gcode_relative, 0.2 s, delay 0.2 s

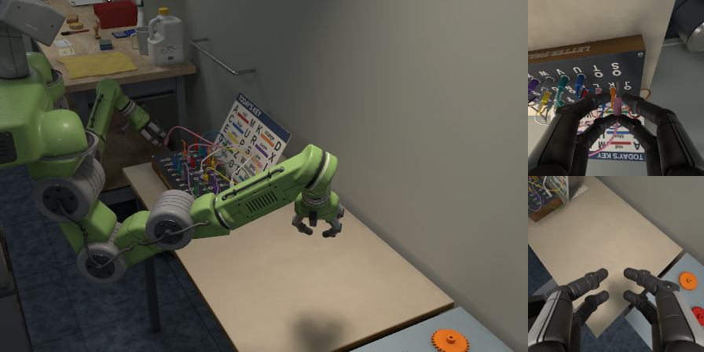R 585 -337 303, 34 40 -85, 76 -65 0, 21, tips 19 -18 147, 18 19 147, -18 18 147, -18 -19 147. L 500 588 138, 63 -11 -77, 16 99 0, 13, tips 18 14 147, 18 -15 147, -18 -6 147, -18 11 147. Base. Camera -28 -1268 1051, 39 78 -49, 89 -45 1

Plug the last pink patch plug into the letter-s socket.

T1 G91 G1 X0.0 Y0.0 Z0.0 A0.0 B0.0 C0.0 S20.7
T2 G91 G1 X-1.8 Y-0.7 Z-9.5 A-0.3 B-2.6 C-0.1 S12.8
